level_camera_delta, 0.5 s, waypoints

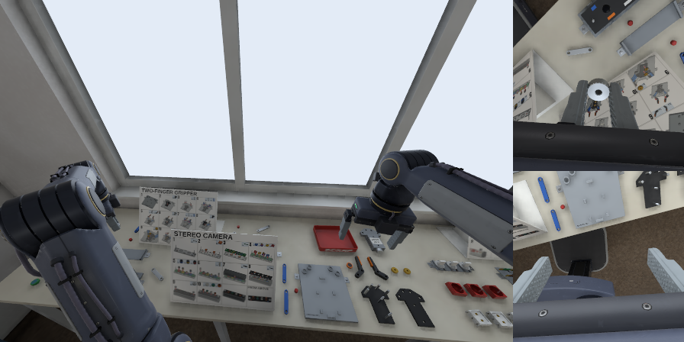R 293 401 280, 0 100 0, 97 0 -24, 110. L -516 507 412, 0 100 0, -67 0 74, 24. Base. Camera 830, 0 55 83, 100 0 0

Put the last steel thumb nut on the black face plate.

L485559479501434500476
